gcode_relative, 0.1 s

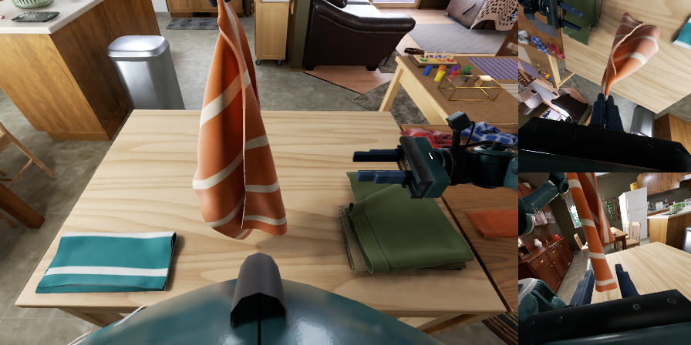R 423 -189 1091, 10 99 -10, 99 -10 0, 38. L 441 46 1355, 46 -26 -85, -1 95 -30, 4. Base. Head 0 48. Camera 108 0 1422, 67 0 -74, 0 -100 0

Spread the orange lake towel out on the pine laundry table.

T2 G91 G1 X0.0 Y0.0 Z0.0 A0.0 B0.0 C0.0 S0.0
